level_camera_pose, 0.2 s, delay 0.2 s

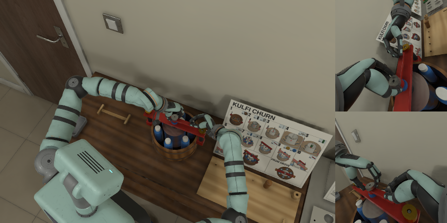R 64 1118 592, -84 53 13, 16 0 99, 1, tips 12 34 104, 18 46 105, 3 48 106. L -10 1121 625, 0 100 0, -94 0 -35, 26, tips 15 -19 105, 17 -59 106, 2 -57 105. Base. Camera 1352, -3 86 50, 100 4 0
R516779398416553513516500599001t500500500i500500500m500500500 L497780406500600500406500465026t500500500i500500500m500500500 B500500500

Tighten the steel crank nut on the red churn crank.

R516780398416553513516500599000t501502499m500499500 L497780406500600500406500465044t499508500i501492499m501489500
